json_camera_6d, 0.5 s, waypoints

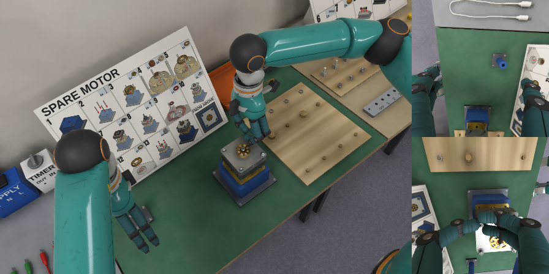R 101 -6 783, 9 64 76, 59 59 -56, 0, tips 0 -10 129, 12 5 129, -12 9 132. L -149 155 652, 11 56 82, -56 -64 52, 126, tips 0 76 146, 12 -74 147, -12 -74 147. Base. Camera 778, -11 -56 -82
{"right": {"position": [0.101, -0.006, 0.783], "rotation": [0.805, -0.500, 0.320, 0.586, 0.586, -0.560], "gripper": 0.000, "thumb": [0.000, -0.010, 0.129], "index": [0.012, 0.005, 0.129], "middle": [-0.012, 0.009, 0.132]}, "left": {"position": [-0.149, 0.155, 0.652], "rotation": [-0.819, 0.520, -0.242, -0.562, -0.645, 0.518], "gripper": 0.126, "thumb": [0.000, 0.076, 0.146], "index": [0.012, -0.074, 0.147], "middle": [-0.012, -0.074, 0.147]}, "base": [0.000, 0.000, 0.000]}

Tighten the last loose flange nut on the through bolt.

{"right": {"position": [0.096, -0.009, 0.785], "rotation": [0.012, -0.768, 0.641, 0.996, -0.049, -0.078], "gripper": 0.008, "thumb": [0.000, -0.014, 0.129], "index": [0.012, 0.012, 0.130], "middle": [-0.012, 0.012, 0.131]}, "left": {"position": [-0.149, 0.155, 0.652], "rotation": [-0.819, 0.520, -0.242, -0.563, -0.645, 0.517], "gripper": 0.126, "thumb": [0.000, 0.076, 0.146], "index": [0.012, -0.074, 0.147], "middle": [-0.012, -0.074, 0.147]}, "base": [0.000, 0.000, 0.000]}
